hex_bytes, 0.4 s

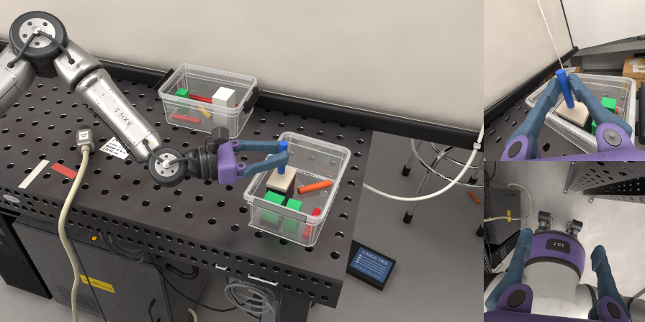R -378 460 151, 0 100 0, -33 0 -95, 100. L 70 549 609, 98 0 19, 19 0 -98, 13. Camera 1540, 0 68 73, 100 0 0

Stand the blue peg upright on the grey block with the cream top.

8008008008008008000007AD80B80C800800800FFF
